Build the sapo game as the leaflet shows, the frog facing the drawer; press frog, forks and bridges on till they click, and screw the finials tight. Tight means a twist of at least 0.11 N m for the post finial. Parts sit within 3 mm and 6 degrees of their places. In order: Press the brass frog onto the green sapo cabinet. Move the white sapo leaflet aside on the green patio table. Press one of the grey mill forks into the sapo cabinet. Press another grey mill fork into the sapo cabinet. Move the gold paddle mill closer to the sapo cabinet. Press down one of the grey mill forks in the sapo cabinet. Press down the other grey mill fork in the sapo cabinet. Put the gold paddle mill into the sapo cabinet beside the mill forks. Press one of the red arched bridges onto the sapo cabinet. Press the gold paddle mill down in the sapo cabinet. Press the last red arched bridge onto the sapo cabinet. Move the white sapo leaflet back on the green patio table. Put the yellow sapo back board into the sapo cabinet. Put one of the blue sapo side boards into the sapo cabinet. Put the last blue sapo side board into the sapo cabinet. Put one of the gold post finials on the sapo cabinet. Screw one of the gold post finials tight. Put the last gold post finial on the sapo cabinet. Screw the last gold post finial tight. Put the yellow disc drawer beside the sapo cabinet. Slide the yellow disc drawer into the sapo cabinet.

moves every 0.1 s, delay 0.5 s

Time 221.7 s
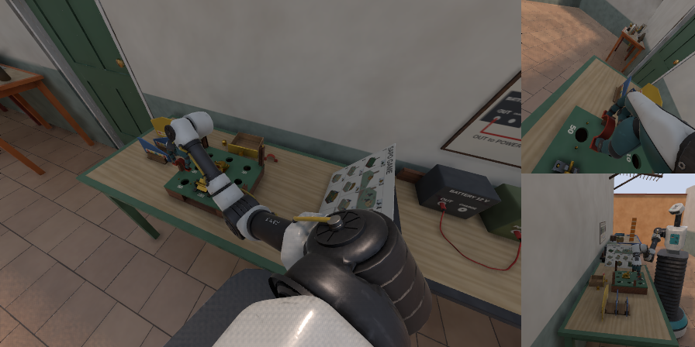C548 R424622371493600495409496542028t515516624i516573625m506545562r490543556l478542551e492607306 E454546

hold
hold
hold
hold
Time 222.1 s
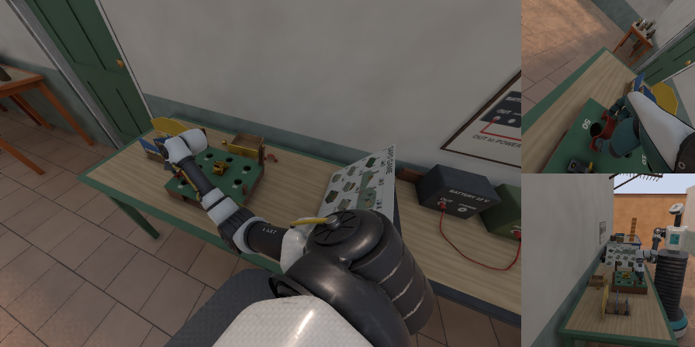C548 R423633366500600500408500539028t515516624i516573625m506545562r490543556l478542551e489611298 E454546

R501498499
hold
hold
R500498499
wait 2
R500499499
R500501500500501499500
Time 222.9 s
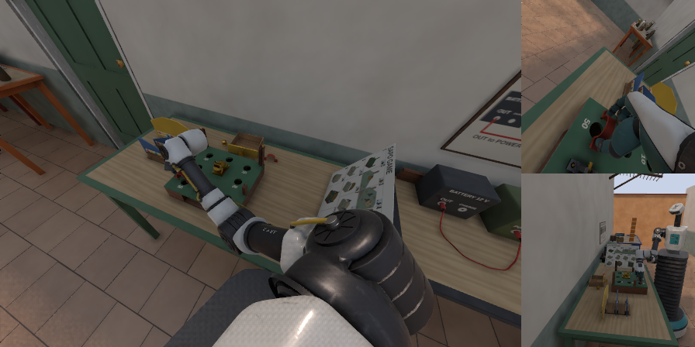C548 R423633367500600500408500539028t515516624i516573625m506545562r490543556l478542551e489611298 E454546

R500503500500501498500
R500503499
R500502498
R500502498
R500502498t502518497i501483497
R500502498
R500502499
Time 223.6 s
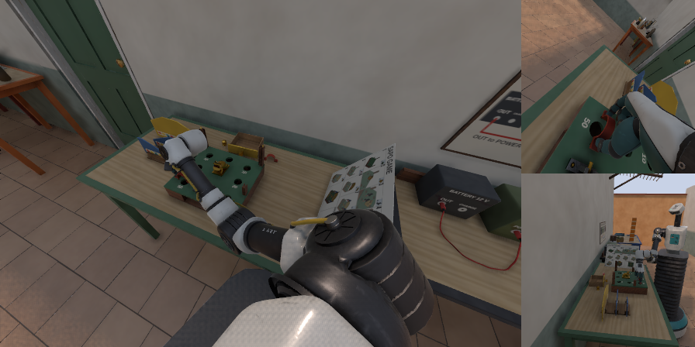C548 R423634367501600500408501540028t515516624i516573625m506545562r490543556l478542551e489611298 E454546

R500504498
R501505498
R500498499500500500500
R500498499
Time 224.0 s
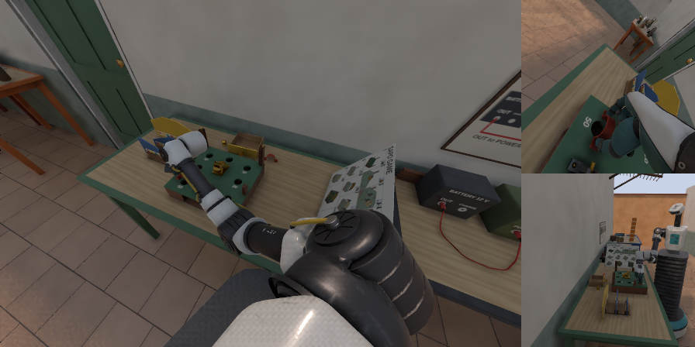C548 R423636367502600500408501540028t515516624i515573625m506545562r490543556l478542551e489611298 E454546

hold
hold
hold
hold
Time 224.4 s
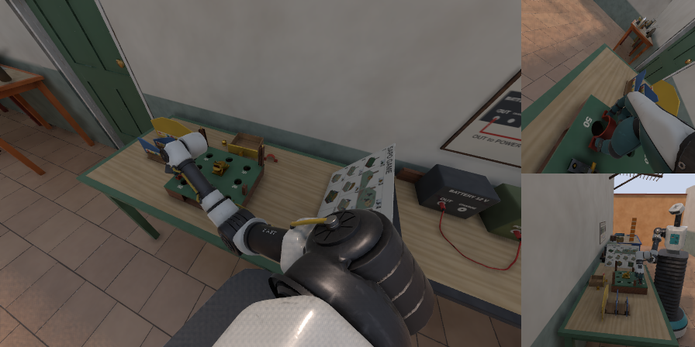C548 R423636367501600500408500540028t515516624i514573625m506545562r490543556l478542551e489611298 E454546

R500499498500500499500
R500497498501499497500
R499495497504498495500
R499494496505497495500
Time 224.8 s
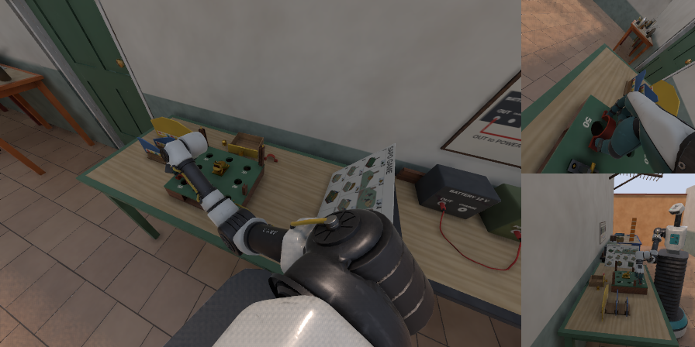C548 R423636367501600500408501540028t516516624i514573625m506545562r490543556l478542551e489611298 E454546

Rt500519497i503483496
R500498499
R500501500
R500502499
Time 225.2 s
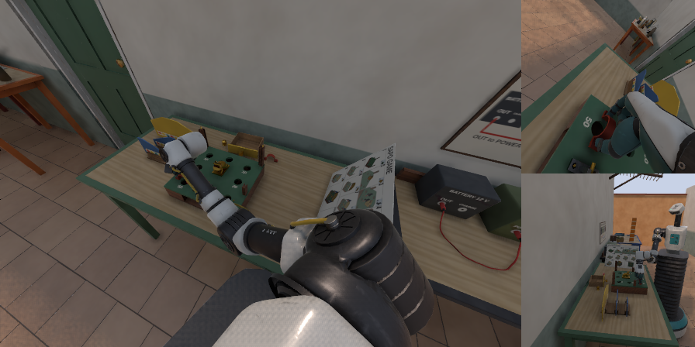C548 R423636367503600501408503539028t516516624i514573626m506545562r490543556l478542551e488611297 E454546

R500502499
R500502499
R501504499
R501505499
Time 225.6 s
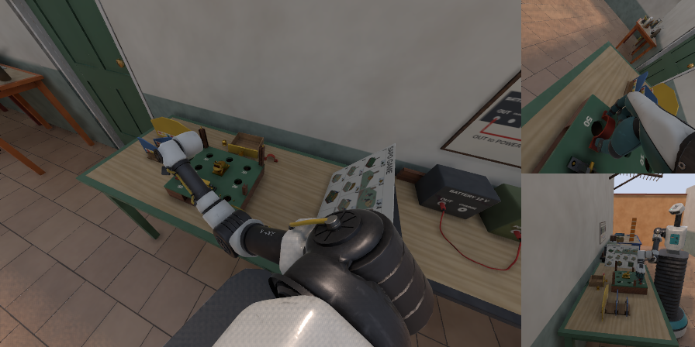C548 R423635367507600505407504537028t515516624i515573626m506545562r490543556l478542551e487610296 E454546

R501504498500500499500
R500498499500500500500
R500498498
Rt503518497
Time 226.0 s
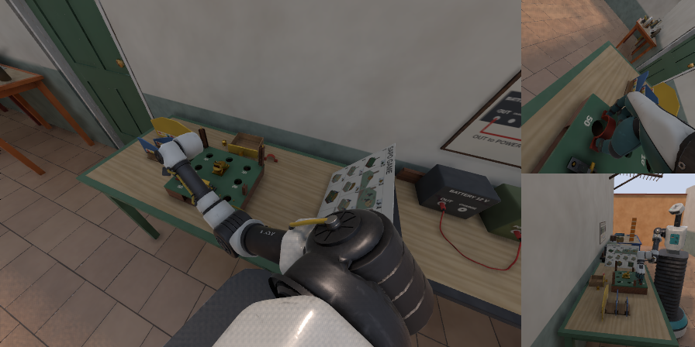C548 R423636367507600505407504537028t514516624i516573626m506545562r490543556l478542551e487611297 E454546

hold
hold
hold
hold
